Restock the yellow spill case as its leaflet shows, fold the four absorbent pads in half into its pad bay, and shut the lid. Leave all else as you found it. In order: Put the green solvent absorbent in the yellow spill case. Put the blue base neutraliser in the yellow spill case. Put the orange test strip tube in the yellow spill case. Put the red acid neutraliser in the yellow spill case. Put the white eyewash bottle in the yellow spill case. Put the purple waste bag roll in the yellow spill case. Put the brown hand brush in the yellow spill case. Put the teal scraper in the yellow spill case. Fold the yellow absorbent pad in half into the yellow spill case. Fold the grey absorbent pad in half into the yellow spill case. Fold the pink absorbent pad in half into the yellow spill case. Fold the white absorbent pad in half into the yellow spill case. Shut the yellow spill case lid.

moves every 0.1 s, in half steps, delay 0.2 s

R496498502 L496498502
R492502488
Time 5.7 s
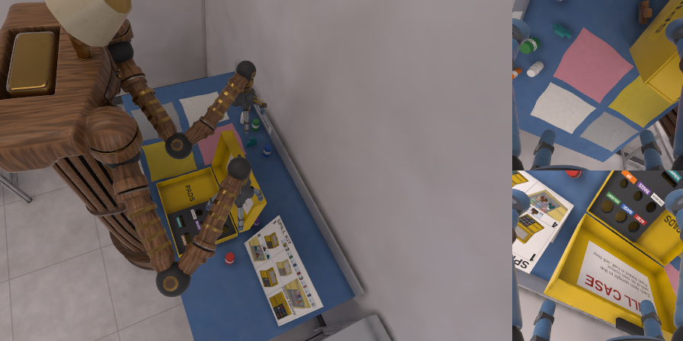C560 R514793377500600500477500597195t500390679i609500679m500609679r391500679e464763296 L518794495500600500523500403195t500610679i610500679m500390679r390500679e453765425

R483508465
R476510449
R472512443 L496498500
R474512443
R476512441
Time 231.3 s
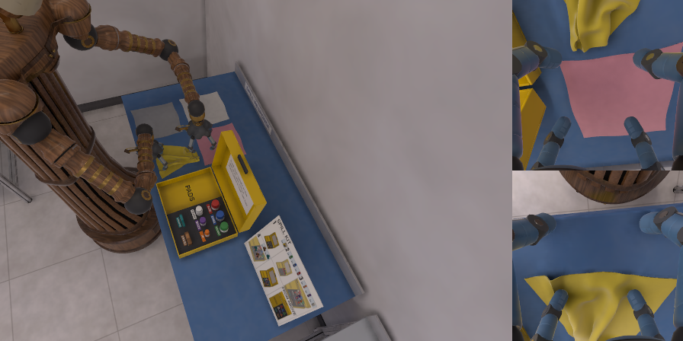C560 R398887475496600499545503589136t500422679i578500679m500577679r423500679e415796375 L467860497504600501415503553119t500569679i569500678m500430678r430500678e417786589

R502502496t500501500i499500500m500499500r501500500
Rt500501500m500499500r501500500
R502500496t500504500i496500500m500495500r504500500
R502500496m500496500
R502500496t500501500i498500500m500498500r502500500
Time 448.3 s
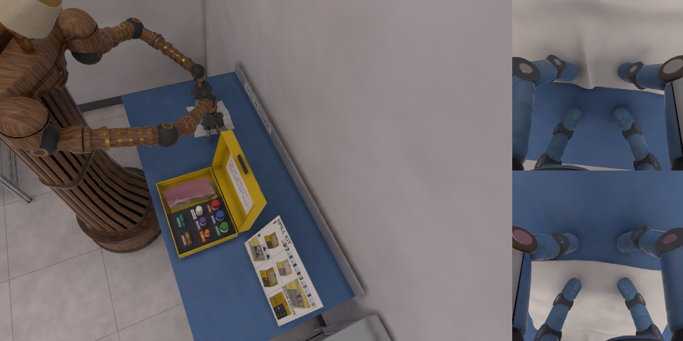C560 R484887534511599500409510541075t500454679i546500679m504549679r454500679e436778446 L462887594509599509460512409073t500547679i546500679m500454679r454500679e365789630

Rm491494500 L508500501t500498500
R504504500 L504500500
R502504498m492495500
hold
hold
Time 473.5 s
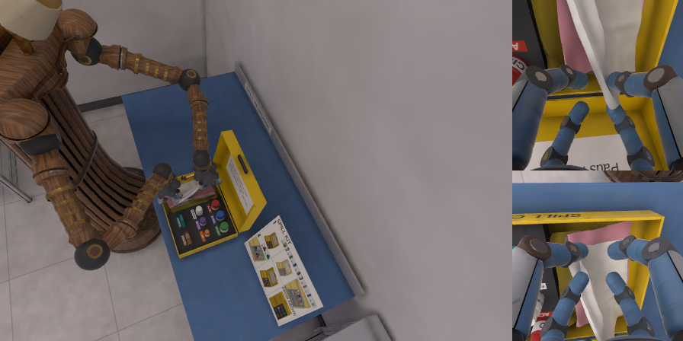C560 R432866417495599510537492592040t500470679i530500679m500530679r470500679e391777318 L481864438508599515407502538040t500530679i530500679m500470679r470500679e452776528

R502524504494500494500 L500522494
R502528504494500494500 L501526488496500498500
R502530504495500492500 L503526484494500498500
R500532504496500494500 L503520480492500497500
R500532502498500496500 L505514478492500495500
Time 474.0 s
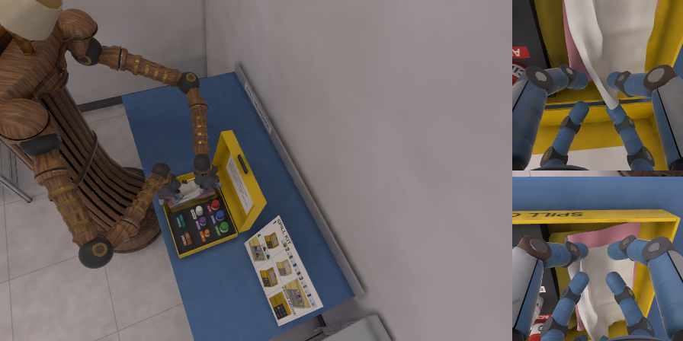C560 R433872418501600506537494593040t500470679i530500679m500530679r470500679e393780320 L482870436508599514407503538040t500530679i530500679m500470679r470500679e451778526

R500528500498500498500 L505510478492500495500
R500524498 L503508480492500497500
R500518500 L503506484492500497500e498502494
R498514500 L503504490494500498500
L502500498
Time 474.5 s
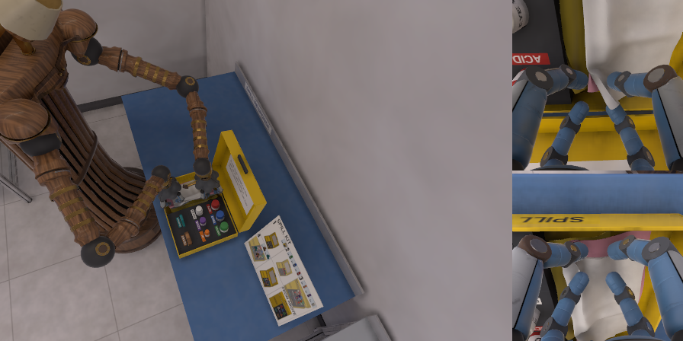C560 R434880417504600504537495593040t500470679i530500679m500530679r470500679e393785321 L483874429511599507407507537040t500530679i530500679m500470679r470500679e450782523

L504498502498500500500
R498498502 L510494507
L511492509
L515492511
L515492511
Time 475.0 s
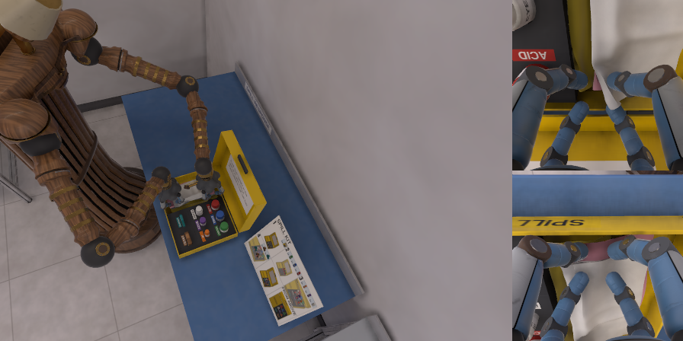C560 R434882417504600504537495593040t500470679i530500679m500530679r470500679e392786322 L486874429511599505407508537040t500530679i530500679m500470679r470500679e450781523

L515494511
L515496511
L513498509
L508498507
L502498504
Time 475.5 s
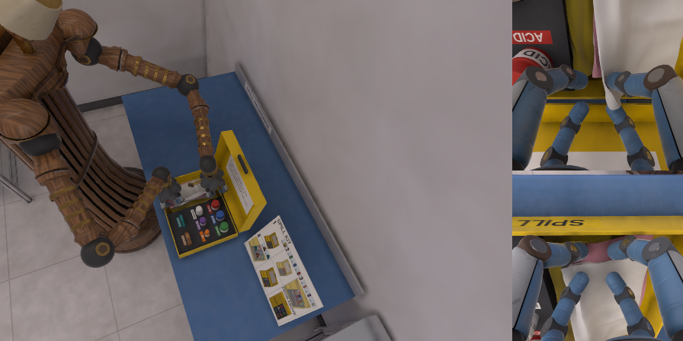C560 R434882417504600504537495593040t500470679i530500679m500530679r470500679e392786322 L490873431511599505407508537040t500530679i530500679m500470679r470500679e450781524

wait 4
L498498500
R500498500
hold
R498500500
hold
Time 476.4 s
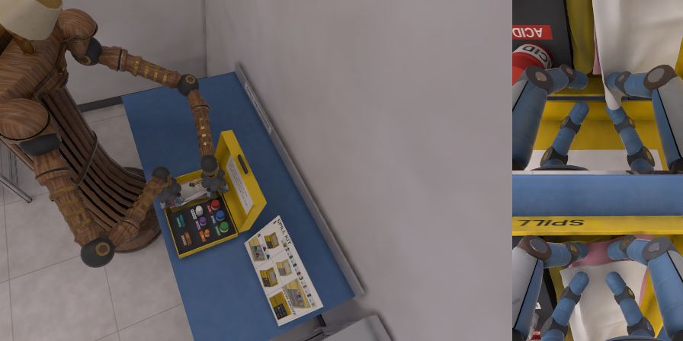C560 R434882417504600504537495593040t500470679i530500679m500530679r470500679e392786321 L491873431511599505407508537040t500530679i530500679m500470679r470500679e450781524

hold
hold
R504496506498500502500
R509494509494500506500
R509496509493500508500 L498498502
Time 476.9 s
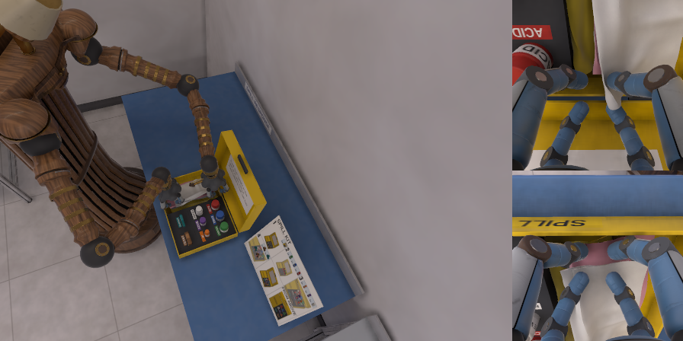C560 R434882417504600504537495593040t500470679i530500679m500530679r470500679e392786321 L491873431511599505407508537040t500530679i530500679m500470679r470500679e450781524

R507502509493500508500
R502508504
R500510502
R498508502
R498504502
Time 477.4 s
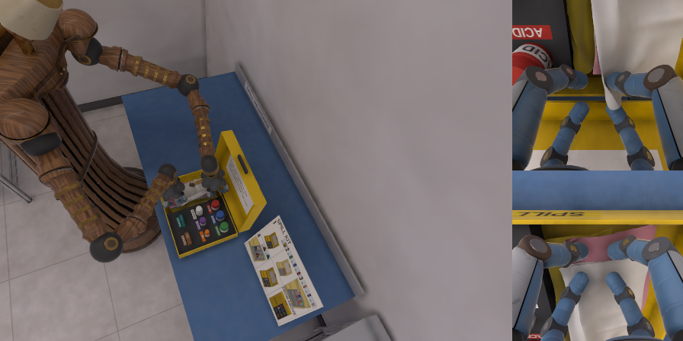C560 R436883418498600499537501593040t500470679i530500679m500530679r470500679e398786326 L491873431511599505407508537040t500530679i530500679m500470679r470500679e450781524

hold
hold
R498502502r500501500
R498504502
Rr499501501 L500498504
L502496506t500501500i501500500m500499500r499500500
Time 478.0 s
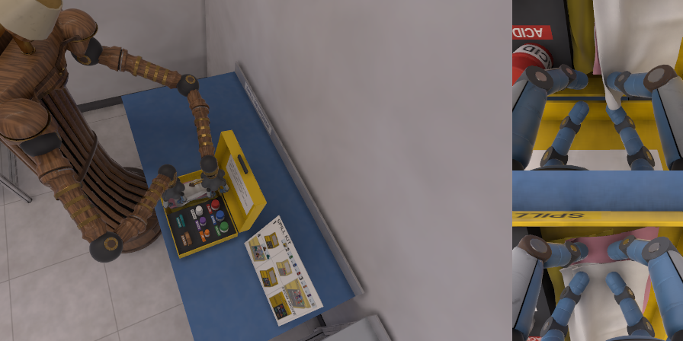C560 R436884418499600499537501593040t500470679i530500679m500530679r471500678e398786326 L491873431511599505407508537040t500530679i530500679m500470679r470500679e450781524

L504496506
L506496506t500502500i502500500m500498500r497500500
L506496506i501500500r497499500
L508494507t500502500i502500500m500498500r496499500
L508494507
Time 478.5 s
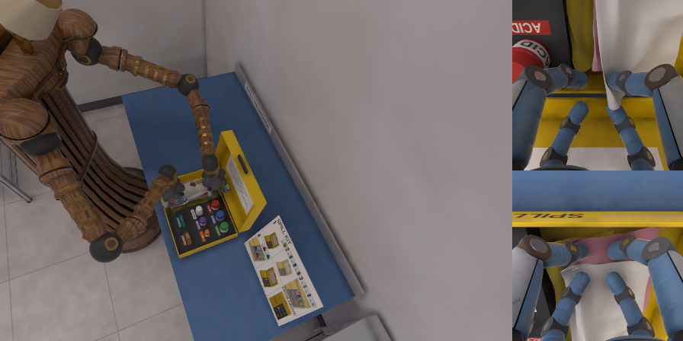C560 R436884418499600499537501593040t500470679i530500679m500530679r470500679e398787326 L493873432511599505407508537043t500531679i531500679m500469679r469501679e450780525

R498500502 L508494507t500502500i502500500m500498500r496499500
Rr500499500 L508494507
L506494506r496498501
Rr500498500
Rr501497499 Lr496497501
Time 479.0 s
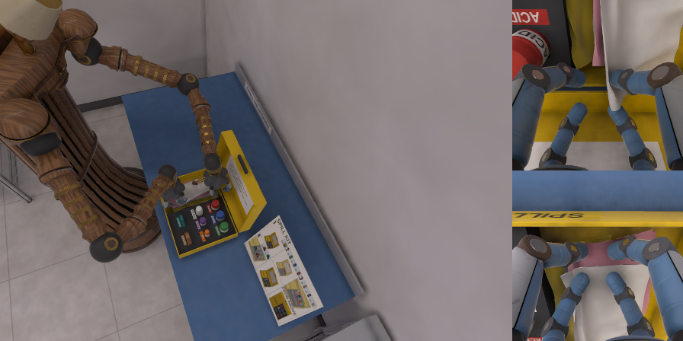C560 R436884418499600499537501593040t500470679i530500679m500530679r469502679e398787326 L495872433511599505407508537048t500534679i534500679m500466679r468501678e450780525

R498500502
hold
Lr497498501
Rr502498500
hold
R498500502498500506500
R498500504497500510500
R498500504497500508500r502498499 L498498502r498498501
R494500502498500504500 L496500500t500498500i499500500m500502500r501499501
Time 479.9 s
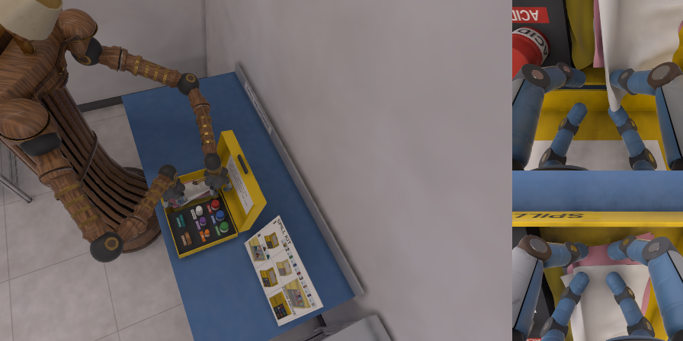C560 R436884418497600499537502593040t500470679i530500679m500530679r470500679e399787327 L495872434511599505407508537049t500534679i534500679m500466679r466500679e450780525

R492500499498500506500r502498499e513494509 L492500497t500495498i494500498m500506498r505500498
R490500499495500508500 L490498495t500490496i486500494m500514494r513500494
R490498497495500508500r501498500 L490500493t500485493i478500490m500521490r521500490
R490498497498500506500 L488500493t500485493i478500489m500521489r521500490
R490500497 L488500493t500489495e501496488
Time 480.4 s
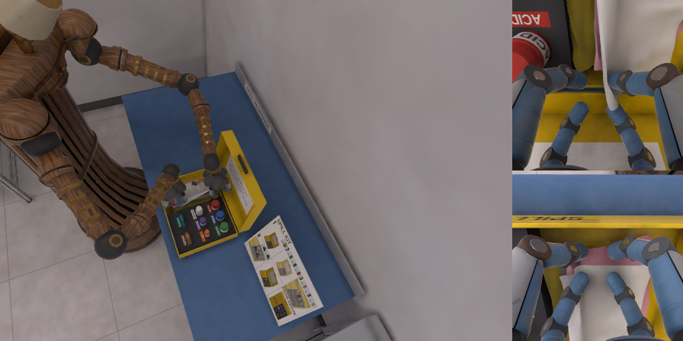C560 R435885418491600496536507593040t500470679i530500679m500530679r471500678e402785329 L494872433511599505407509537038t500530677i528500677m500472677r472500677e450780525

R488500499 L490498493t500496499i496500499m500504499r504500499
Rr500499500 L492498495t500501502i502500503m500497504r497500503
R496500500 L494498498500504500500t500504503i505500504m500494505r493500504
Ri500499500 L494500502502516500500t500504504i507500505m500493505r492500505
Rr499500501 L492500505502528502500t500504503i507500504m500494504r493500504
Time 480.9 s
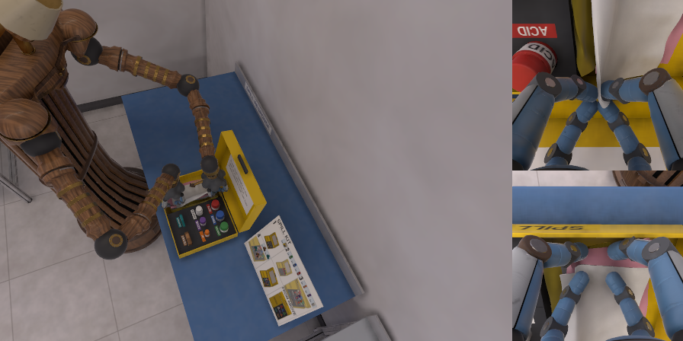C560 R433884417489599495536509593040t500470679i530501679m500530679r471499678e402785329 L492872430511599505407509537011t500518673i512500671m500487670r487500671e450779523

L490498507504536502500t500503502i506500503m500495503r494500503
L489498509504536502500t500502501i504500502m500496502r496500502
L491498507504536502500i503500502m500497502r497500502e502492502
L493498510504536502500t500501501i502500502m500497502r498500502e504488500
Rr498500501 L491498509504536502500t500501501i502500501r498500501e504488502
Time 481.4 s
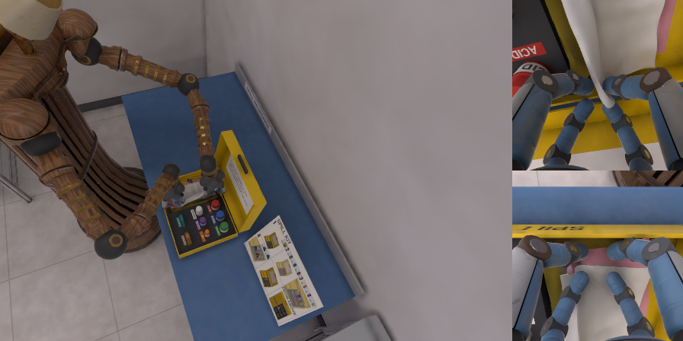C560 R433884417488599495536509593040t500470679i530501679m500530679r471499679e402785328 L490873431511599505420506559024t500523677i521500676m500479676r478500676e451779524

L490498507504536502500
Ri500498500 L491498507504536500500
L493498510504536502500
Rr498500500 L493498512504536502500m500499500r499500501
L495498512504536502500i501500501
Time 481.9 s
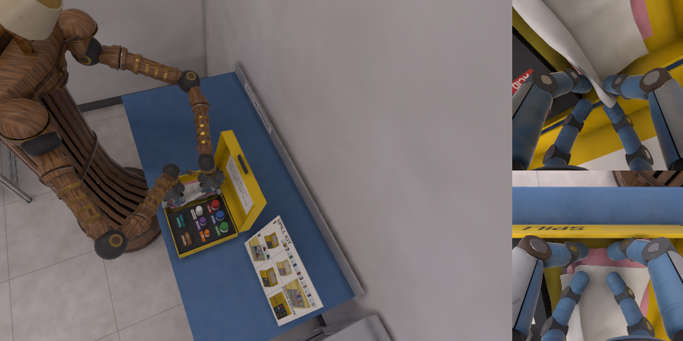C560 R433884417488599495536509593040t500470679i529500679m500530679r471500679e402785328 L488873433512599505445502583028t500525678i524500678m500477678r475500678e452776526

Ri501499500 L495498510504536502500e504486498
Rr498501501 L495498510504536502500t500506501i506500501m500494501r494500501
L495498512504536502500
L497498514504536502500i506500501r493499501
Rr498500501 L497496512504536500500t500501500i505501501r494499501
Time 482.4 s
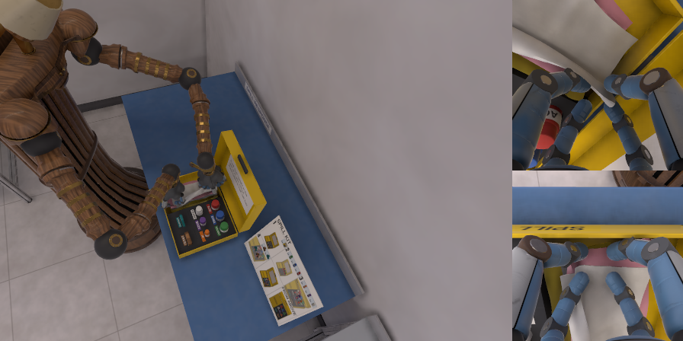C560 R433884417488599495536509593040t500470679i529500679m500530679r470500678e402785328 L487873435511599505477498597031t500526679i525500678m500475678r474500678e452773528

R496500502i502499500 L499496512504536500500i505501501r494499501
R496500502 L499498512504536502500e502492502
Ri502499501r499498501 L499498514504534502500i504502501r494499502e504488498
R496500502500500502500r500497501 L501496512504534502500i504504501r493499503
Ri502499501r500496501 L503496512504534502500
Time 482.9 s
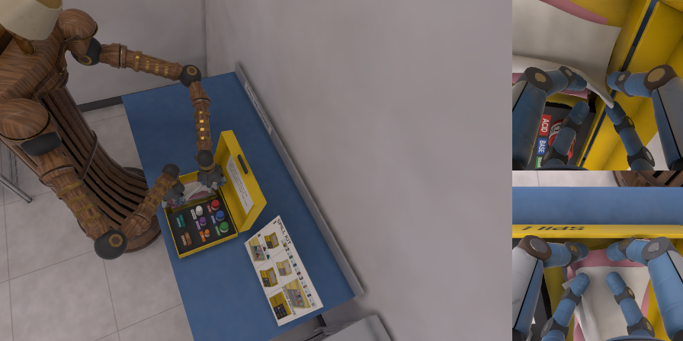C560 R433884417489599495536509593040t500470679i529500678m500530679r469502679e402785328 L487873438511599505511494599040t500530679i530498678m500470679r472500677e453771531

Ri502499501r501495500 L503498510504522500500i504506501r492500503
Rr501495500 L500498506
Li503506501
R496502500r502494499 L500496502
L500496502500498500500i503507501r493500502
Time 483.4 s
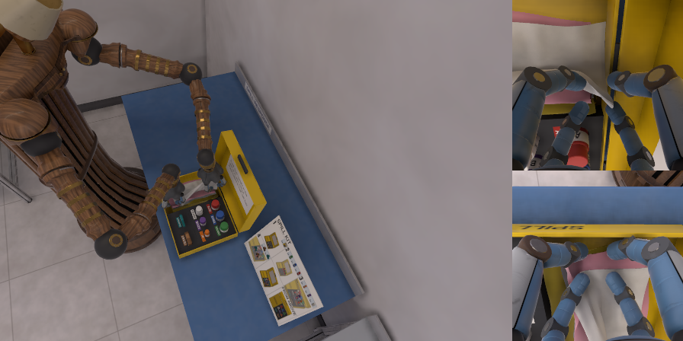C560 R433884417488599495536509593040t500470679i530500679m500530679r469502680e402785328 L487873440511599505533491594040t500530679i530498678m500470679r471500679e453769531

Rr502494499 L500498500498484500500
Rr502495500 L500498496496470498500i504507502
Rr501497500 L499498492496464498500
L497498490496464498500i499498501r502500500e499504484
Ri501499500r500501500 L497498490496464498500i497496499r505500499
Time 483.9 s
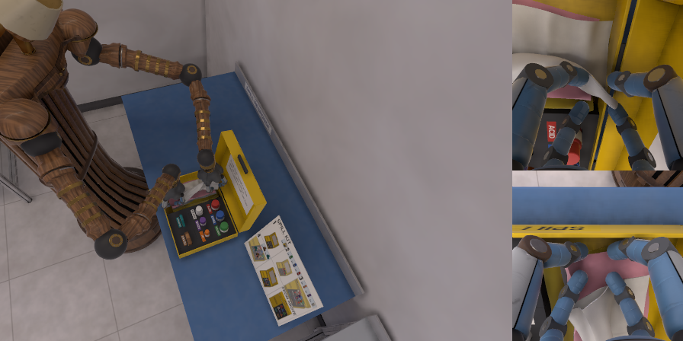C560 R433884417488599495536509593040t500470679i530500679m500530679r471496679e402785328 L487872439511599505519493598040t500530679i533505680m500470679r465500680e453770531

Rr499502500 L499498492494464498500i497495499
L499498492494464498500r503500499
Rr498502501 L499498492496464498500
Rr498502501 L499500492496464498500
Rr498503501 L501500492496464498500e497508488
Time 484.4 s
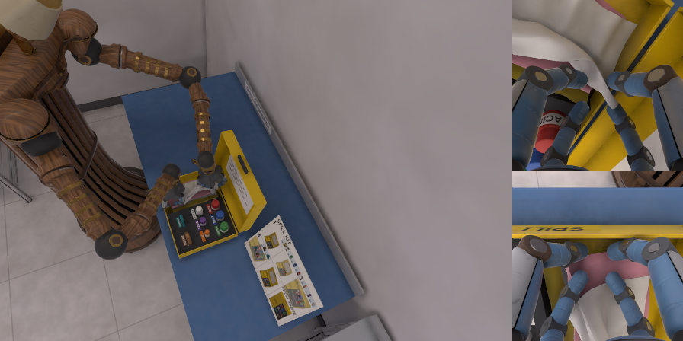C560 R432884417488599495536509593040t500470679i529500679m500530679r471497678e402785328 L487872436511599505484497599040t500530679i531500679m500470679r469500679e453772529

L503500492496464498500
Ri502498501 L501500492496464498500
Rr498502501 L500498494494464498500
R498498502 L502498494494464498500
R498492502502500494500 L506498494496464498500e497506486
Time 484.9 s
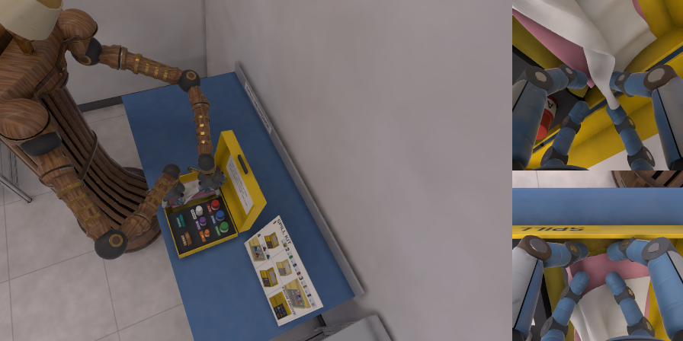C560 R432884417488599495536509593040t500470679i529501679m500530679r471500679e402785329 L488873433511599505451501587040t500530679i531500679m500470679r469500679e452775526

R498484502503500490500 L506498494496466498500
R502476500i502498500 L505496492496466498500
R506472500r500499500 L504498494496464498500
R514478503i500501500r501499499 L506498496496464498500
R522486503i499502500 L506500498496464498500
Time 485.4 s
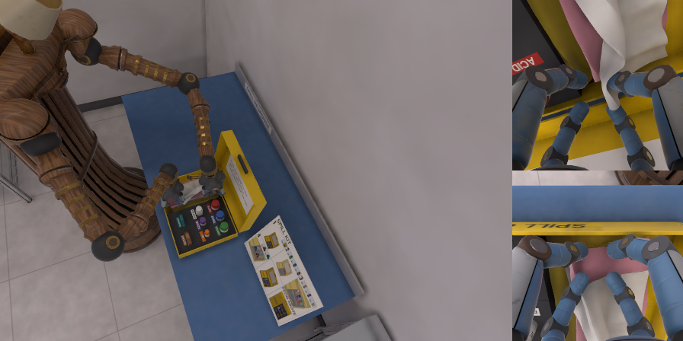C560 R433881417492600496537506593040t500470679i531498679m500530679r469501679e400784327 L490873430511599505425505566040t500530679i531500679m500470679r469500679e451777524

R524498506 L506498496494464496500e499506490
R520510505 L506498496494468496500
R510518505 L504498498498480498500
R504522502
R500522502
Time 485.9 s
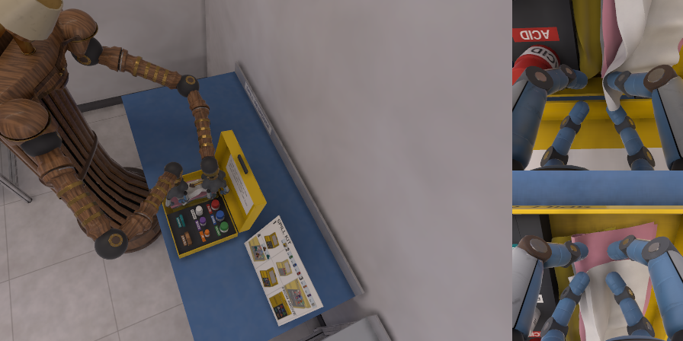C560 R439880417492600496537507593040t500470679i530500679m500530679r471500678e403783328 L492873429511599505408509538040t500530679i531500679m500470679r469500679e450779522

R498520502
R498514502
R500510504r499500501
R498508504
R498506502m500502501
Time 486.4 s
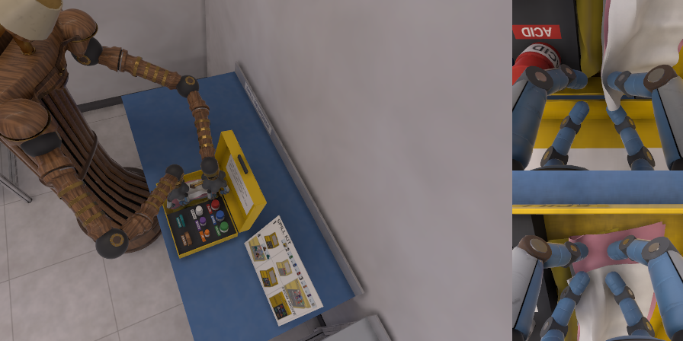C560 R439885417492600496537506593039t500470679i530500679m500529678r472499678e403786329 L492873429511599505408509537040t500530679i531500679m500470679r469500679e450780522

Rm500503502r497502502 L498498502
hold
R496504502m499504503r496503503
R496496502r495503503
R498486500
R498478500m500504502e506482496
R498470502502500498500t500499500r496501501
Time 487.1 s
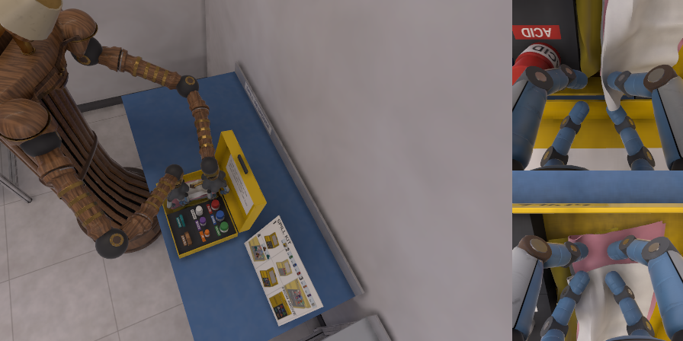C560 R439885417492600496537506593039t500470679i530500679m500529679r471500679e403786329 L492873429511599505408509537040t500530679i531500679m500470679r469500679e450780522

R498464502505500492500m500500499r498500500 L494492506498500502500
R498462500507500484500t500498500i502500500m500500498r500499499 L491484507498500506500
R500464498507500478500 L491478509495500508500
R502468500510500475500t500498500i502500500m500502499r500499499 L489476511495500508500
R502472500512500473500i502500500 L487476515497500508500
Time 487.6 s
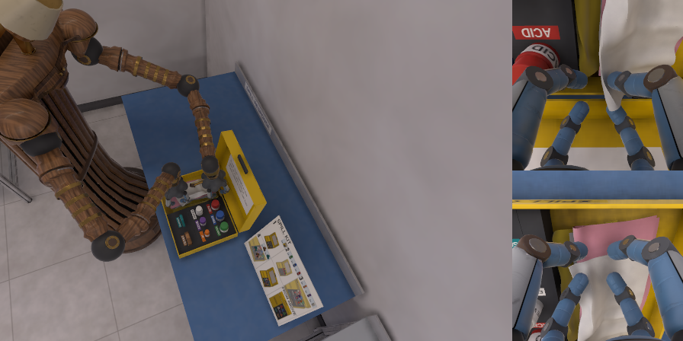C560 R439877417498600500537501593043t500469679i530500679m500531679r467501680e400782325 L492871430509599505407507537040t500530679i531500679m500470679r469500679e450779523

R502474500512500473500t500498500i502500500m500502500r498499499 L487474515498500506500
R502476500512500477500 L485472515498500504500
R502478500509500479500t500498500i502500500m500502500r498500500 L487470517e505486516
R500482502507500482500 L487472515e505484512
R500486502505500486500 L487474515
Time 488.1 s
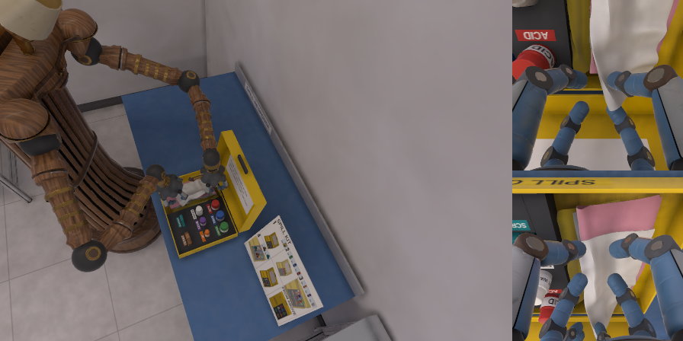C560 R441870417522597510535483592047t500466679i533500679m500533679r467500679e386782316 L488865433504600501407503537040t500530679i531500679m500470679r469500679e451778529

L487478513
L489480511
L491482509
L493484508
hold
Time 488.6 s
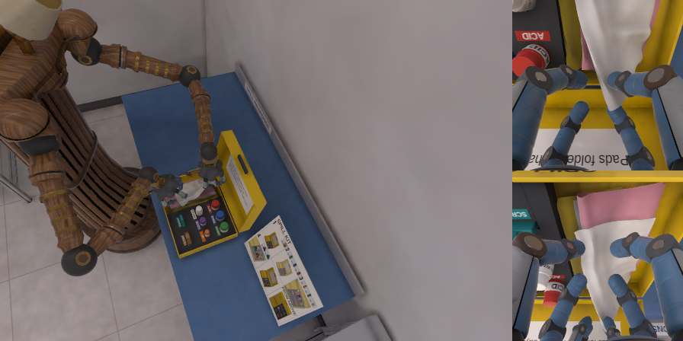C560 R442867417531594513533476591050t500465679i535500679m500535679r466500679e380783314 L485858436504600501407503537040t500530679i531500679m500470679r469500679e452775534

hold
hold
hold
L498498504
hold
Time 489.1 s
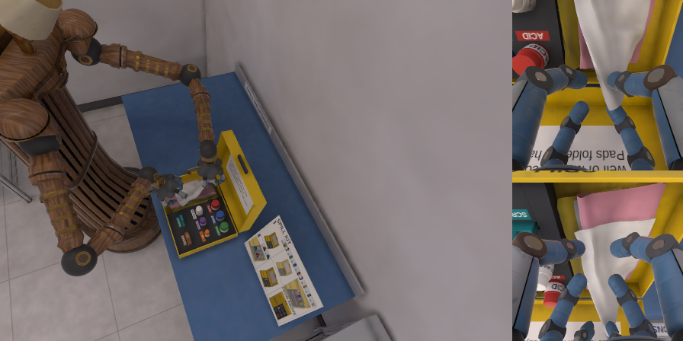C560 R442867417531594513533476591050t500465679i535500679m500535679r466500679e380783314 L485857437504600501407503537040t500530679i531500679m500470679r469500679e452774535

hold
hold
hold
L492492503
L488484505
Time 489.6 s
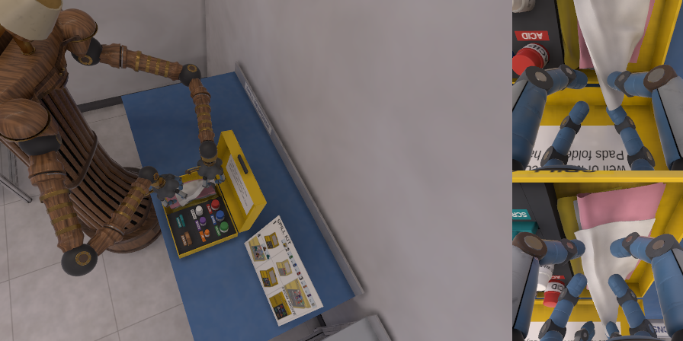C560 R442867417531594513533476591050t500465679i535500679m500535679r466500679e380783314 L485857437503600502407503537040t500530679i531500679m500470679r469500679e452774535

L484478507
L482474507
L479470509e504484506
L481468509
L481472509
